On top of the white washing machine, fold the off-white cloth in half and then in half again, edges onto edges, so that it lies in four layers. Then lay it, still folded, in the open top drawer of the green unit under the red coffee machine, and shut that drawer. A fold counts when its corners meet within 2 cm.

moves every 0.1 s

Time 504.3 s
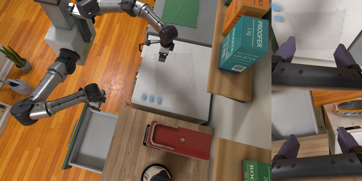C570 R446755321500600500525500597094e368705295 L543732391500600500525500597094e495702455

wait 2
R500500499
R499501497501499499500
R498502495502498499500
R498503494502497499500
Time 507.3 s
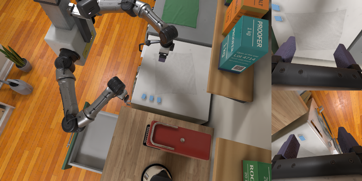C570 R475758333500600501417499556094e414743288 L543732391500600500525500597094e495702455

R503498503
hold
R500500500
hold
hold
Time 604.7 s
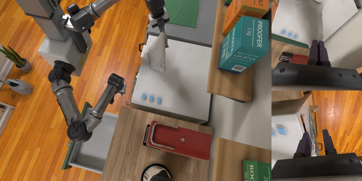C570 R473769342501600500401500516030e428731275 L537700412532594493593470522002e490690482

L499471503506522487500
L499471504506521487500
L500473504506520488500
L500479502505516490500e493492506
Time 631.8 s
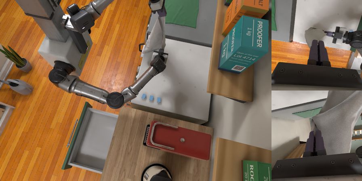C570 R544754410522550584403500525002e471748322 L540694430544589488478498403002e489694498

hold
hold
hold
hold
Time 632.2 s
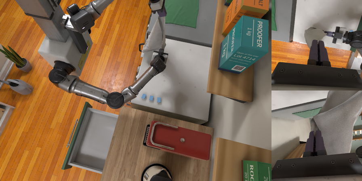C570 R544754410522550584403500525002e471748322 L540694430544589488478498403002e489694498

hold
hold
hold
hold
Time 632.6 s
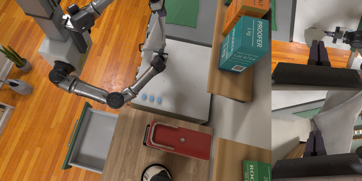C570 R544754410522550584403500525002e471748322 L540694430544589488478498403002e489694498

hold
hold
R500496494496501499500 L502498501499501498500
R500490486492502498500 L505497502499501495500
R500482476487504496500 L508496503498502492500e497500509
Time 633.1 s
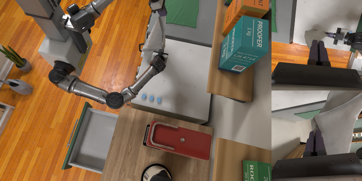C570 R544753408523553582403502526002e471745320 L541693430546588487477498403002e489695499

R500477468482505494500 L511496504497504490500
R500472464480506494500 L512496504496505489500
R501469465479507494500 L513498504496504489500
R501466466479506494500e488454495 L513499502496504488500
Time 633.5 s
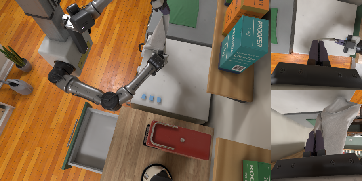C570 R544743395534570563407517531002e467728315 L545692432557580481472497404002e488697505

R501466468479506494500 L513501501496504488500
R503465470478507493500 L515505501496505488500
R506465472477507493500 L517509502496505487500
R509464475477507493500 L519513503496505487500
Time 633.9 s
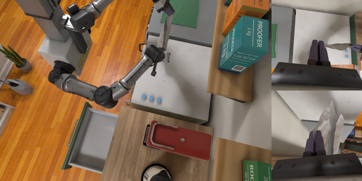C570 R545726379547583530413538531002e462710316 L553694433571565471464497407002e489703510

R510462477476507492500 L520516501496505487500
R511461480476507492500e494465526 L520518498495505487500
R511463483478507493500 L518517497496504487500
R508471489482506495500 L513514496497503490500
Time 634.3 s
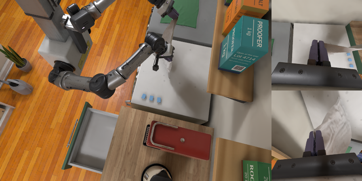C570 R550709370557582496421556523002e460696326 L561701432579548463458499409002e490712515

R505481494488504496500 L508509497498503493500
R503491498494502498500 L504504498
R502497500498500499500
hold
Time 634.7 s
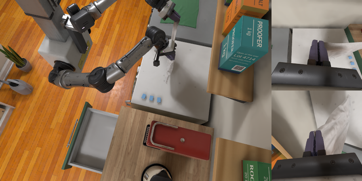C570 R551704368559579485424561519002e460693331 L563703431581542460455500411002e490715516

hold
hold
hold
hold
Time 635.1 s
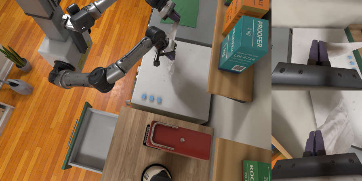C570 R551704369560579485424562519002e460693331 L563703431581543460455500410002e490715516

hold
hold
hold
hold
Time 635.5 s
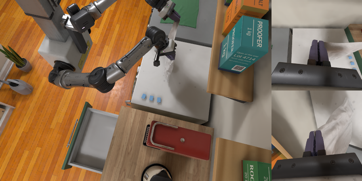C570 R551704369560579485424561519002e460693331 L563703431581543460455500410002e490715516

hold
hold
hold
hold
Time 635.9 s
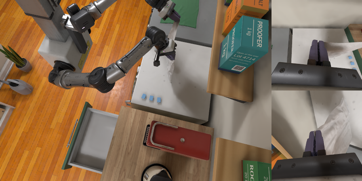C570 R551704369560579485424561519002e460693331 L563703431581543460455500410002e490715516

hold
hold
hold
hold
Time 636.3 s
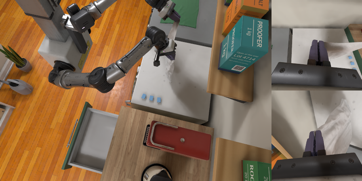C570 R551704369560579485424561519002e460693331 L563703431581543460455500410002e490715516

hold
hold
hold
hold
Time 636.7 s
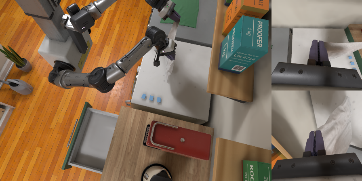C570 R551704369560579485424561519002e460693331 L563703431581543460455500410002e490715516

hold
hold
hold
hold
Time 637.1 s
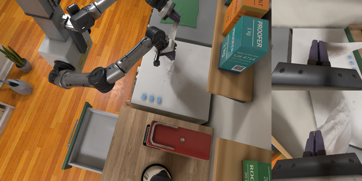C570 R551704369560579485424561519002e460693331 L563703431581543460455500410002e490715516

hold
hold
hold
hold
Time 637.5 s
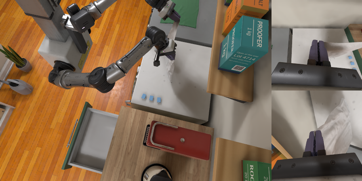C570 R551704369560579485424561519002e460693331 L563703431581543460455500410002e490715516

hold
hold
hold
hold
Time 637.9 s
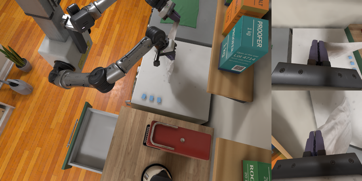C570 R551704369560579485424561519002e460693331 L563703431581543460455500410002e490715516

hold
hold
hold
R503500499500500499500 L503500499
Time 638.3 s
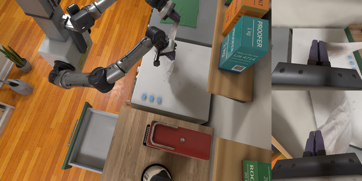C570 R551704369560579485424561519002e460693331 L563703431581543460455500410002e490715516

R507500498499500498500 L507500498499501499500
R511501497499500496500 L512501497e502499496
R515501496499500495500 L515501497499501499500
R517500495499500495500 L516501496500501498500
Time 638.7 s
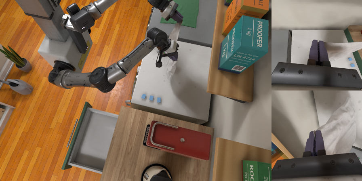C570 R556704367563576484426565519002e461694333 L568704430581541458454500411002e492715514

R517500496498500495500 L517502496499502498500
R517501496498500495500 L517502496
R517501496499500495500 L516502496499502499500
R516501496499500495500 L515501496500502498500
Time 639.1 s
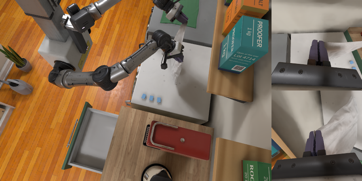C570 R563705365568571483431570517002e463697336 L575704428581539456452500412002e494716511

R513503497499500495500 L513503497500502498500
R503510499 L503510499499502499500
R491517502500500500500e495499485 L491518503499503500500
R480523505501500503500 L480523505500503500500
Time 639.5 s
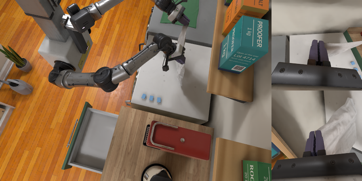C570 R565709365571568482434573517002e463698334 L577708428580537453449500414002e494719512

R473527506501500505500 L473527507500503500500
R469529507501500506500 L470529508500503499500
R467530508502500507500 L468529508
R465531509502500508500e493501482 L466530508499502499500
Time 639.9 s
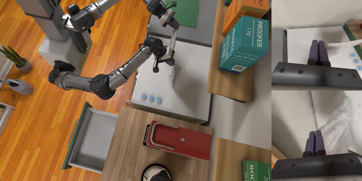C570 R552721368566574483429568518002e460699323 L564720431579536450446500416002e490726523

R465531509502500508500e493501484 L466530508
R464530508502500508500 L466530508
R464529508502500509500 L466529508501501501500
R463528509503500511500 L464528509502501503500e483505519
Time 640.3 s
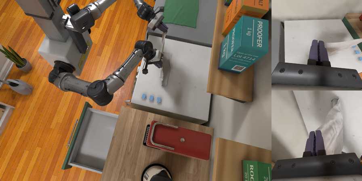C570 R536734372557581485422559520002e457700316 L549733435578535449445500416002e483733533

R462528510503500513500 L463527510504501506500e484502516
R461527510503500514500 L463525510505501508500
R461526510503500514500 L463525509506501509500
R461526509503500514500e500506494 L463525509506501509500
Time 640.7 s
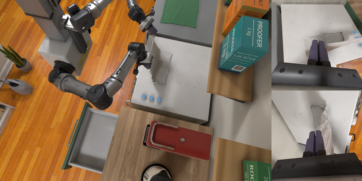C570 R520746376541591490412542522002e457703312 L533745439574546451444500417002e476734540

R463525509503500513500e500505495 L464523509506501508500
R470519507503500511500 L472518507504501507500
R480512505502500508500 L481513505503500505500
R490506503 L491507502502500503500
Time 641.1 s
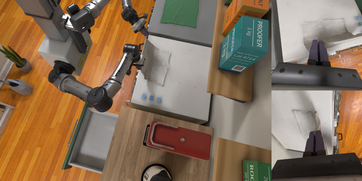C570 R507754380527596493407528524002e457705310 L520753442568556453444500417002e472735543

R497502501500500502500
hold
hold
hold
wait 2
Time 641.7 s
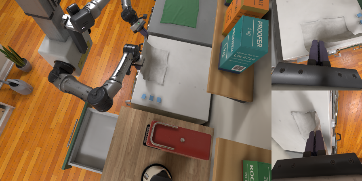C570 R506755380525597493406526524002e457706310 L520753442568557454444500417002e472735543

hold
hold
R502503500501500502500 L502503500502498504500
R506507499501500504500 L505506500505496509500
R511512498501500506500 L510510499509493515500
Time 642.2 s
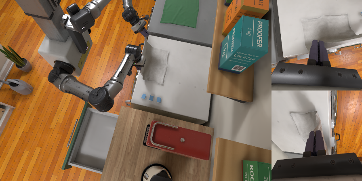C570 R508757380521598494405522524002e458707311 L521755442564566460447499415002e474734542

R514516497502500508500 L514514497511491521500
R520517496503500509500 L520515495508491524500
R526516494502500508500 L525513494505491525500
R531515493502500508500 L531513493501490526500
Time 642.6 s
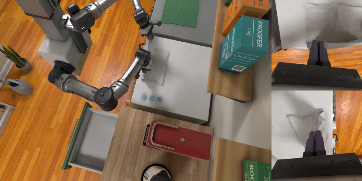C570 R517764377509600497403509524002e462714313 L531761440539588475461492408002e485731530

R534514492502500508500e513514517 L534513491497490526500e522499471
R534517493501501506500 L535516491495493525500
R532521493501501504500 L534519492493497522500
R530526494501502502500 L533525493491500519500
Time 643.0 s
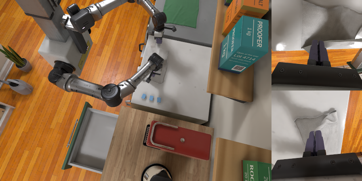C570 R530771375500600500403500525002e468722321 L544768436511595472474475407002e494733517

R528528494500502500500 L532530494490503516500
R524528495500502499500 L529531495491503512500
R521526496 L524529496493502508500
R517524496 L519527496497501504500e508513482
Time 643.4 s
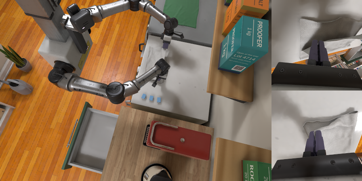C570 R541782372500600500404500528002e473731328 L556780434490591460477459412002e500742507

R513522497 L516525497e506508485
R510519498e505510510 L513521497
R508517499e503506509 L509518498
R506513499e502506506 L506515499
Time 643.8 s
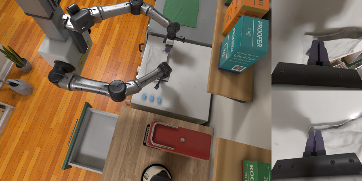C570 R546792371500600500404500528002e475736332 L562791432489591460477458412002e502746501

R503512499 L504512499
R502507500 L502507499
R502505500500500500532 L501505500499500500528
L501503500
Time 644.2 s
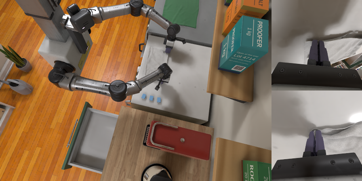C570 R547795371500600500404500528002e475738333 L563794432489591459477458412002e503748500

hold
hold
R500500499
hold
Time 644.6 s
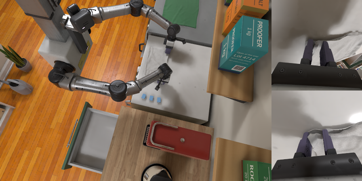C570 R547795371500600500404500528029e475738333 L563794432489591459477457412020e503748500

hold
hold
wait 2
R500493500 L500498501
R500485500 L500496502
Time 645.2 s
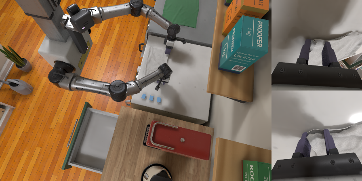C570 R547794371500600500404500528034e475738333 L563794432489591459477457412030e502748500

R494477497 L501493502
R485474493499500500503 L501491503
R467477486 L499489503501500500500
R451483480e476477447 L498487504502500500503
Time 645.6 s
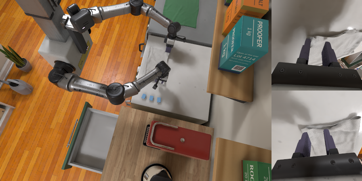C570 R540784368500600499404501528034e471731324 L563790434490591459477458412030e502746501

R441487476501499501500 L495488505504499499500
R437488475 L491489505507499498505
R436488476500499501500 L485492506511499498500
R436488476e459487453 L481493506514499497500
